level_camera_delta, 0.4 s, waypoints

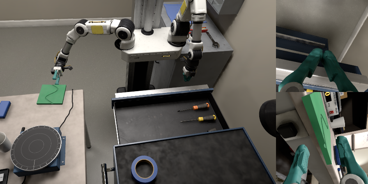R -460 1037 891, 1 8 -100, 0 -100 -8, 44. L 387 915 856, 2 100 -7, 98 0 19, 0. Camera 1050, 7 78 62, 100 -8 0

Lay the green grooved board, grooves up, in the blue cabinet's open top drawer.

R500503500498498501500 L500500500500500500500
